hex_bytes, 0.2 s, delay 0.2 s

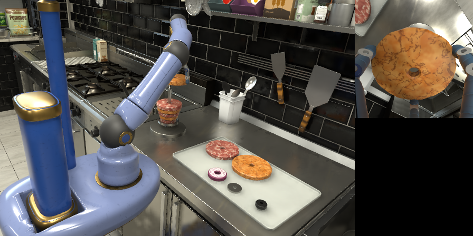R 10 376 1305, 0 100 0, -78 0 62, 132, tips 0 -74 148, 64 36 147, -65 38 148. Base. Camera 673, 2 41 91, 100 -6 0

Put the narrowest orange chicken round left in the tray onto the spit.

7F98287FE8008008002D0800800800800800800800800800800800800
